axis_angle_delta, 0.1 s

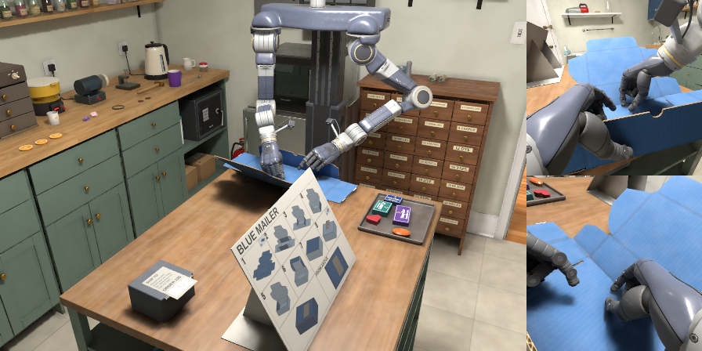R 425 44 899, -10 33 -94, 95 31 1, 3, tips 16 38 123, 15 67 126, 7 44 74, -10 40 66, -22 40 59. L 356 105 928, 26 -62 -74, -93 4 -36, 50, tips 16 4 124, 16 -79 126, 6 -44 74, -10 -41 66, -22 -39 60. Base. Camera 1812 741 1685, -78 -44 -45, -48 88 -2

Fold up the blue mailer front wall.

right position: -1.3 0.2 -2.2; rotation: -0.32 0.90 0.30 3.4; gripper: 1.1; thumb: -0.4 -1.6 0.3; index: 0.2 -1.5 -0.3; middle: 0.0 0.0 -0.1; ring: 0.0 0.0 -0.1; little: 0.0 0.0 0.0
left position: 1.1 0.0 0.3; rotation: -0.21 -0.78 0.58 2.2; gripper: 3.3; thumb: -0.1 -4.6 -0.6; middle: 0.0 0.0 -0.1; ring: 0.0 0.0 -0.1; little: 0.0 0.0 0.0
base: 0.0 0.0 0.0
